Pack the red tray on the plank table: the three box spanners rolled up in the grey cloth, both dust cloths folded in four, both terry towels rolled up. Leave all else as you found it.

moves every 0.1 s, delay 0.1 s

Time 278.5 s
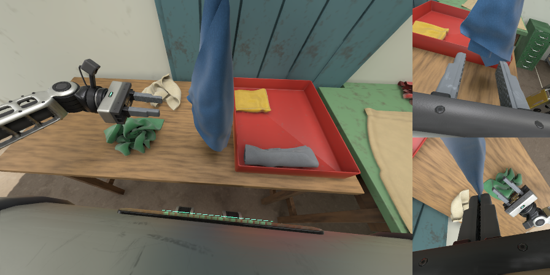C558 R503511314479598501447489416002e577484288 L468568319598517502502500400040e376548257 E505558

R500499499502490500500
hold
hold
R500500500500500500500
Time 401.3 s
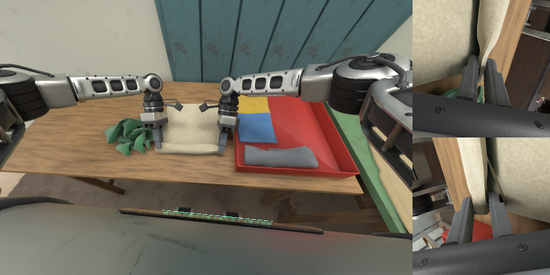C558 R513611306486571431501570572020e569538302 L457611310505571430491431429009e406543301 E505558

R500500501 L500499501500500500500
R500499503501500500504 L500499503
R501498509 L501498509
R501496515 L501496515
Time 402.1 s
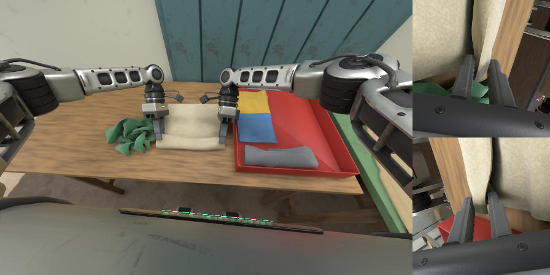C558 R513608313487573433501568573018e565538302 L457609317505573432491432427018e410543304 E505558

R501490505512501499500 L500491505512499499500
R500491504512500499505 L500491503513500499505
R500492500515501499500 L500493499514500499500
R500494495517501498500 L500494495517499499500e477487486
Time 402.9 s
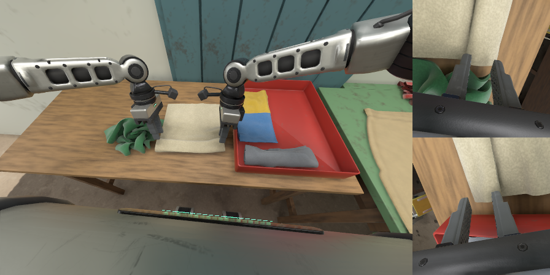C558 R513602313488596474505527596027e578519300 L457602316508596472492473404026e395533295 E505558

R499503489518501499500 L499504490518499499500
R500503489518501499500 L500504490518499499500
R500505490517501499500 L500506490516499499500
R499507492515501499500e492494501 L499507492515499499505
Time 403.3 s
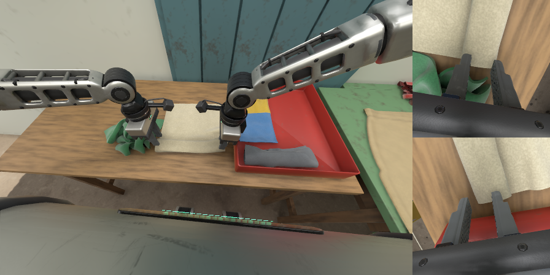C558 R513603308490599500507500600027e578508299 L457603312510599499494499400026e387532287 E505558

R499508494514501499500e495506503 L499508493514500499500
R500508494513501499500 L500508493513500499500
R499505496508500500500 L500505496508500499497
R500502499503500500500
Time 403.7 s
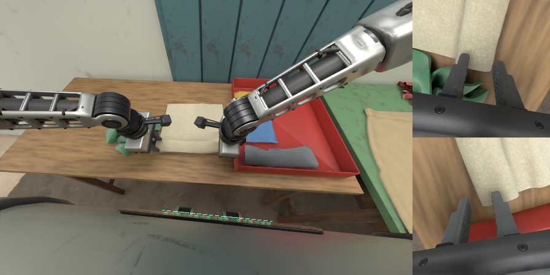C558 R513606305491598520507481598027e575509300 L457607309511598518494519402031e383534282 E505558

L500500501
R500500500
hold
hold
hold
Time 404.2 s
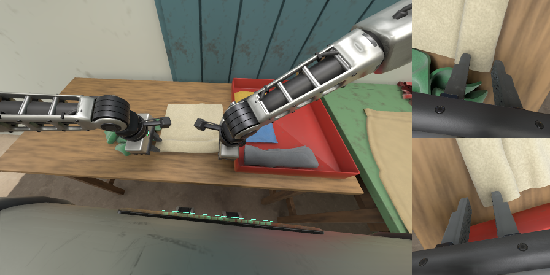C558 R513607305491597521507480598027e574509300 L457607309512598519494520402028e383535281 E505558

R500508506503500500504 L500509499504499500506
R499516511506500500500 L501516498507499500500
R499518508506500500500 L501517497506499500500
R500513503504500500494 L501512498504500499491
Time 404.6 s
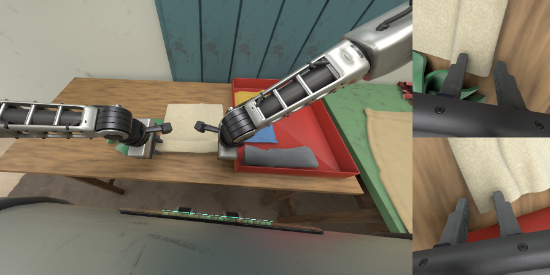C558 R512611308491596526507475596031e573512301 L457611308511596525495526403034e383537281 E505558

R500507499 L500507498
R500503497500500500494 L499503498500500500490
R500501496 L500502497500500500494
R500501497500500500490 L500501496500500500496
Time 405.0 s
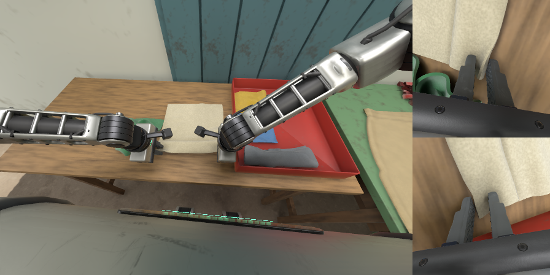C558 R512614307491596528507473596019e572516301 L457614308512595527496528404017e383539280 E505558

R500501497500500500490 L500501496500500500493
R500501496500500500497 L499501496500500500496
R500501496 L499502497
R499501496 L500501497
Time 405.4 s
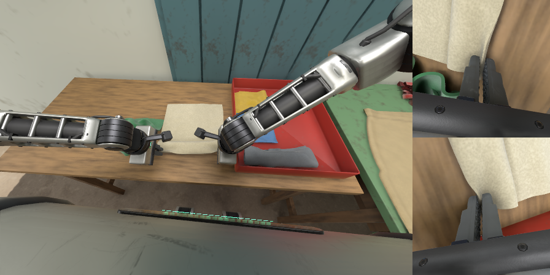C558 R512614306491596528508472596005e572516302 L457614306512595527495528404007e383539279 E505558

L500501498499500501495
L500500499
L500500500500500500500
hold
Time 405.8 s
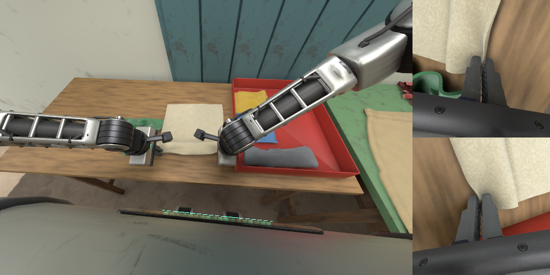C558 R512614305491596528507472596005e572517302 L457614305512596527495528404004e383539280 E505558

R500500500
L500500500
R500500500499500500500 L500499500499500500500
R502497500494500500500e506497498 L498496501494500501500
R503492500488500500500e515496496 L497492502488501501500
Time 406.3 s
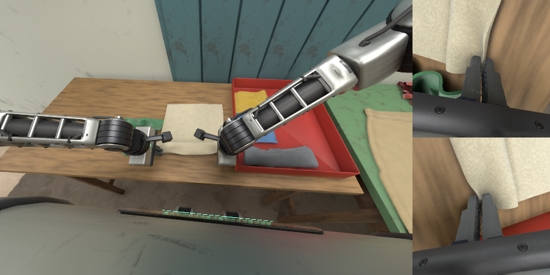C558 R512614305491596527507474596005e572516302 L457614305512596526496526404004e383539279 E505558

R503489502484500501500e514494495 L499488504484501501500
R501488504483499501500e512493495 L500487505482501501500
R500489505485499501500e507496497 L500489505484501501500e507492513
R500491505487500501500 L500491505487501501500
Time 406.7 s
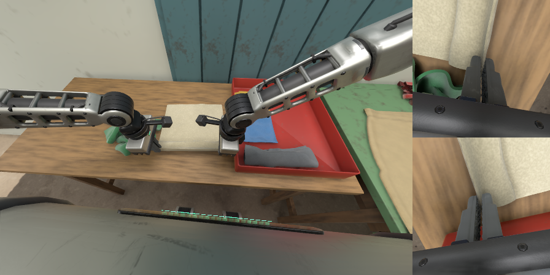C558 R513609306490599505507496600005e577513300 L456608307511599503494504400004e384535283 E505558

R501493505489500501500 L500493504489501501500
R501495505489499500500 L501495505489501501500
R501495506489499500500 L500495506489500501500
R501497507489499500500 L500496507488500501500
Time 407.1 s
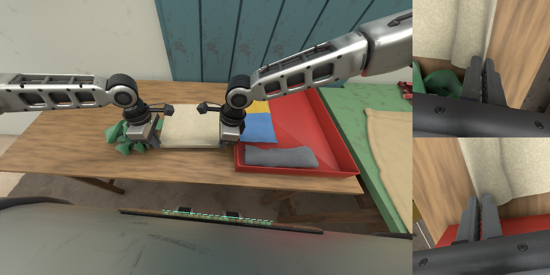C558 R513606308489599490506511599005e580515299 L457606309510599489493489401004e387533287 E505558

R501497507488499501500 L500497507488501501500
R500498507488499501500 L500498507488501501500
R501499507488500501500 L501499507488501500500
R500501507488500501500 L501501507488500500500
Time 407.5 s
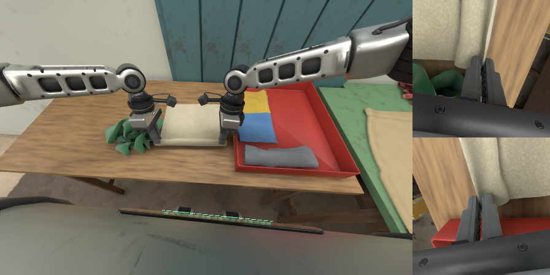C558 R513605312488595471505530595005e579520300 L457605312508595470492470405004e392533292 E505558

R501502507489499500500 L500502507489500501500
R501502507489499500500 L500502507489501501500
R501503507489500501500 L500503507489501501500
R500505507489500501500 L500505507489501501500
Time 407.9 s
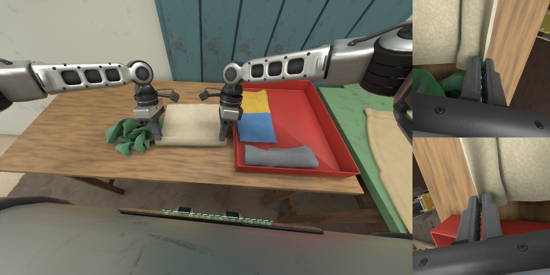C558 R513605314487589457504544590005e575527301 L457605315508590456492457410004e398536297 E505558

R500505506489499500500 L500505506489501501500
R501505507489499500500 L500505506489501501500
R501507508487499500500 L500506507486501501500
R501508507485499501500 L500507508484501501500e530510514
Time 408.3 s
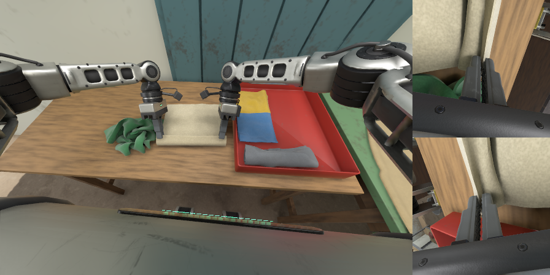C558 R514607318486579441502560580005e568534302 L457607318506580440491441420004e405539302 E505558

R500505504489500501500 L500505505489500501500
R500502502496500500500 L500502502496500501500
L499501499
hold
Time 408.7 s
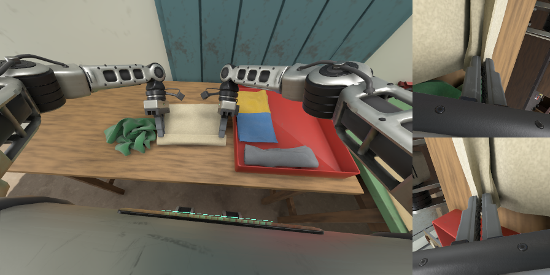C558 R513609319486571431501570572005e559542302 L457609320505571430492431429004e414542306 E505558

hold
R501501502 L500501502
R501502504501500500505 L500502504500500500514
R500501504 L501501504500500500506
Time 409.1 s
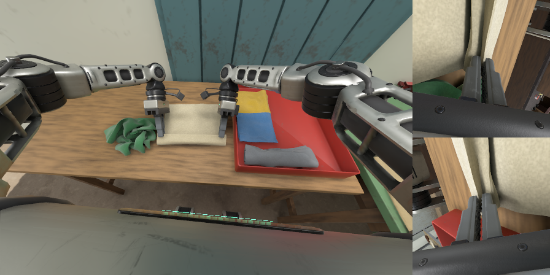C558 R514609320486571431501570572005e558542302 L457609321505571430492431429004e414542306 E505558

R500500502501500500509 L500500502500500500508
R500498502 L500498502
R501498503 L500497503
R500496507 L501496507
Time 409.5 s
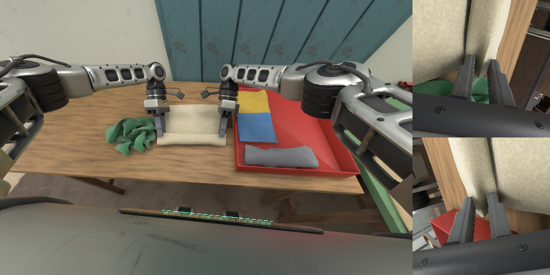C558 R514609321486572432501569572018e558542302 L457609322505571430492431429018e415542306 E505558

R501494512 L501494512501500500500
R500491514504501499500 L501491515504500500500
R501490514508501499504e504483504 L501489514508500499504
R501489509511500499500 L501489508511500499500
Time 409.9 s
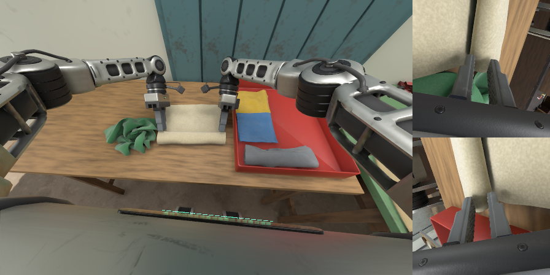C558 R514606325486574435502566575018e555541302 L458606326505574433492433426018e417541307 E505558

R501490504513500499504 L500490503513499499506
R500491500514501499500 L500492500514499499500
R500491499515501499500 L500491499515499499500
R500493497515501499500 L500493497515499500500
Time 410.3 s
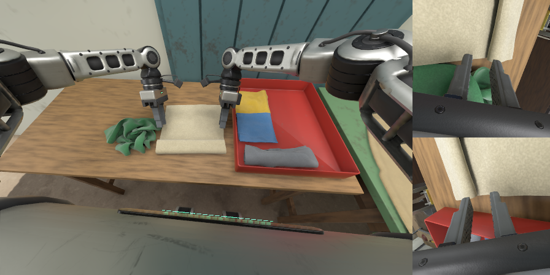C558 R514602327487586450503551586023e564531303 L458602328507585449491449414024e409536305 E505558

R500494494516501499505 L499494494516499499504
R499495492516501499500 L499496492516499499500
R499495491516501499500e517475494 L499496492516499499500e477488484
R499498491517501499500e513476494 L500498491516499499500e480491484
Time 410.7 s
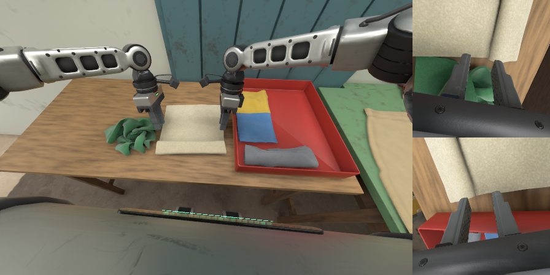C558 R514599324488595472505529596028e574521302 L458599325508595470492471405028e399532299 E505558

R500501491517501499500e510478494 L499501491517499499500
R499502491517500499500e505479495 L499503490517500499500
R499503491517500499506e500480496 L499503491517500499503
R499504491517501499500e496481497 L500504492517499499500
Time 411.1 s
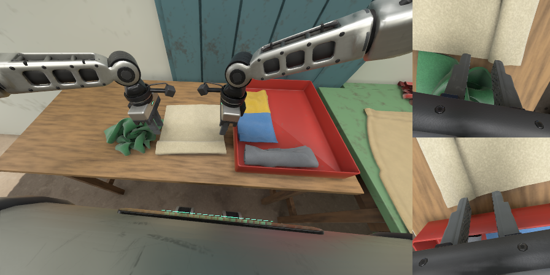C558 R514600321490599497507503600031e578511299 L457600321510599495493496400028e391529292 E505558

R500506492516501499500 L500506492516499499503
R500507493516501499500e496494500 L500507493516499499500
R500506494515501500500e499504501 L499507494515499499500
R499504496510501500500e500507502 L500504496510500499500
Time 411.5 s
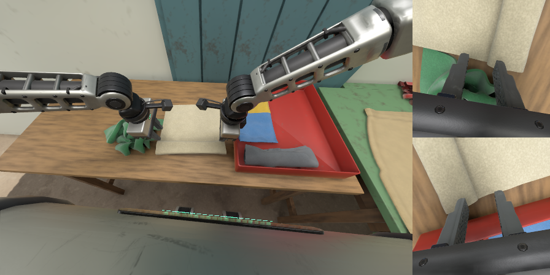C558 R514602317491597521508479598034e576505298 L457602318511597520495520402032e385530285 E505558

R499501499504500500503
L500500500
R500500500500500500495
hold
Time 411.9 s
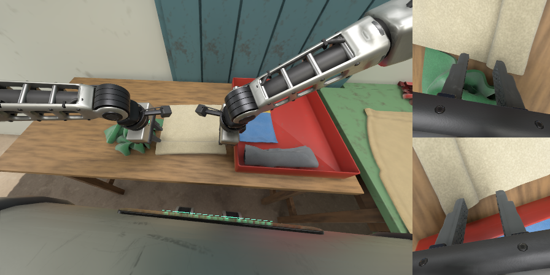C558 R513603316491596527508473596036e576507299 L457603317512596525495526404032e384531283 E505558

hold
hold
R499500495499500500500 L500500492500499500503
R498502488498500500500 L501502482
R497508479499500500503 L500508475499500500496
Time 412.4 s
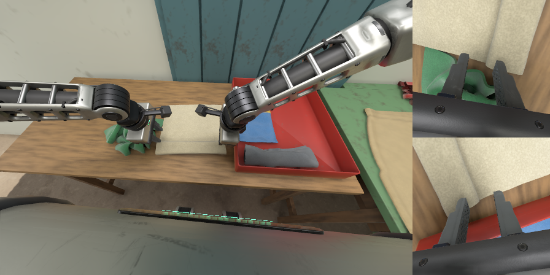C558 R513603316491596527508473596032e576507299 L457603317512596525495526404032e384532283 E505558

R497514476 L499514474
R498518482500500500496 L499518482500500500500
R500519492 L499519492
R501517498501500500500 L500516499501500500500
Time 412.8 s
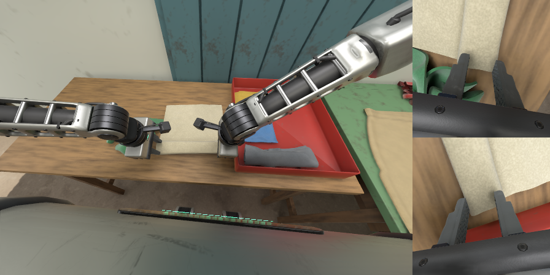C558 R512608307491596526508475596031e574512300 L457608307512596525495526403031e382535281 E505558

R500512500502500500494 L500512500502500500494
R499507499 L500507498
R500503497500500500490 L500503497500500500490
R500501496500500500490 L500501497500500500490
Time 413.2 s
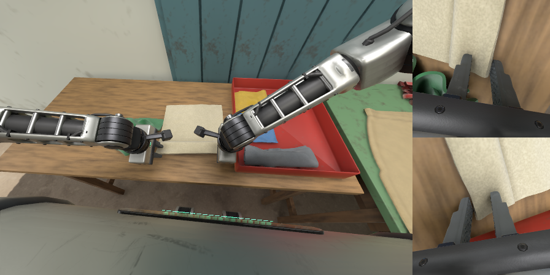C558 R512613307492596528508473596025e573517301 L457613306512596527495527404025e383537281 E505558

R500501497500500500497 L500501496500500500497
R500501497 L499502496
R500501497500500500495 L499502497500500500495
R500502496 L500501497
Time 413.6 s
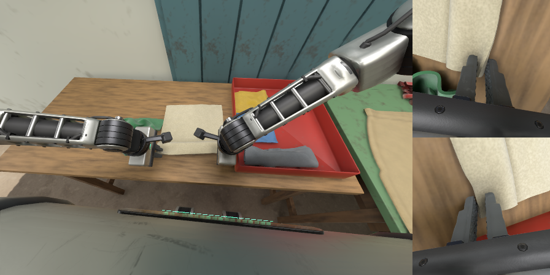C558 R512614306491596528508473596012e573517301 L457614305512596527495528404012e383538280 E505558

R500502496 L500501497
hold
R500500499 L500500499
hold
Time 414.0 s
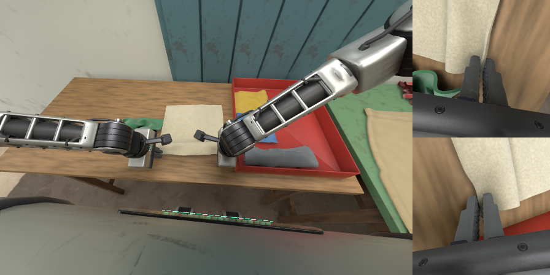C558 R512614304491596528508472596007e573518302 L457614304512596527495528404006e383538280 E505558

hold
hold
R502492501493499500500 L498491502492500500500
R503483502486499500500 L497482504485500501500e501481507
R502479508483499500500 L499478509483501501500
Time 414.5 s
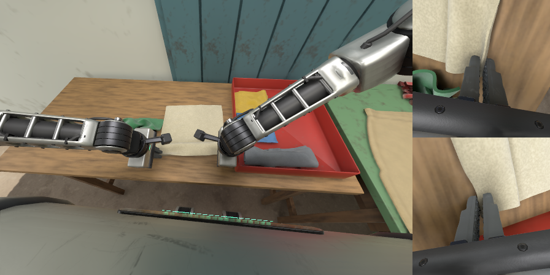C558 R512614304491596527508474596007e574516301 L457614303512596526495526404006e382537280 E505558

R501481511483499501495 L500481511483501501500
R501484515483499501500 L500484514483501501500
R501487517482499501500e506505499 L501486516483501501500
R501490518482499501500 L502490519482501501500
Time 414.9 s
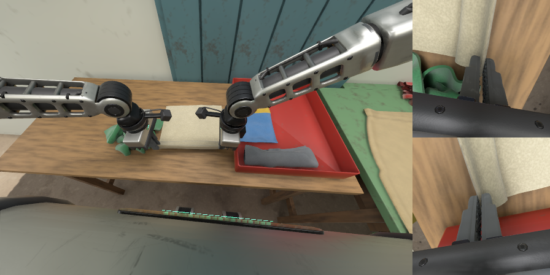C558 R513605309490600500506500600004e578510299 L456605308510599498494499400006e385531285 E505558

R501493519483499501500 L501493520482501501495
R502498520483499501500 L502497521483501501500
R502502520482499501500 L501501520483501501500
R502505519482499501500 L501505519483501501500
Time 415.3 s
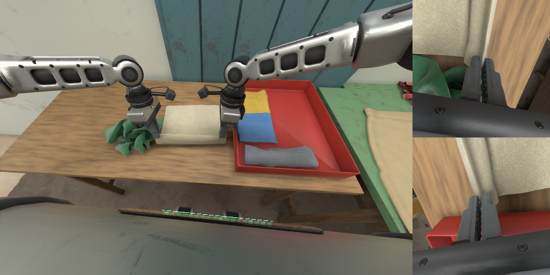C558 R513601316489597478505523597004e577517300 L457601316509597476493476403004e393530294 E505558

R501508518483499501500 L501508518483500501500
R501511516484499501500 L501511516483500501500
R501513513484499501500 L500513513484501501500
R501513509486499501500 L500513508486501501500
